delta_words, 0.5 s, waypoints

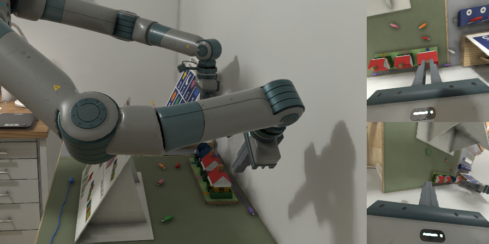R 147 392 949, -15 76 64, -17 -65 74, 0. L 89 456 1468, -1 100 0, -16 0 99, 13. Base. Camera 1412, 1 29 96, 100 -5 0

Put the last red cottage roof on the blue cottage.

R right 0 L right 15 down 11 away 3 cw 1 tipright 1 close 4 B500500500
